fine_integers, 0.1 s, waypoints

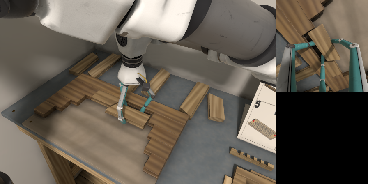R 367 -266 29, 0 0 -100, -12 99 0, 64, tips 0 -32 199, 41 22 201, -30 21 199. Base. Camera -146 -335 563, 76 7 -65, 12 -99 3
36716,-26608,2907,1812,-31317,-51,6366,0,-3207,19873,4071,2250,20083,-2959,2069,19898,0,0,0

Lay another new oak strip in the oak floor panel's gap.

36539,-26979,2414,1964,-31322,-43,4915,0,-2557,19776,1960,1109,19735,-1705,2105,19679,12,0,0
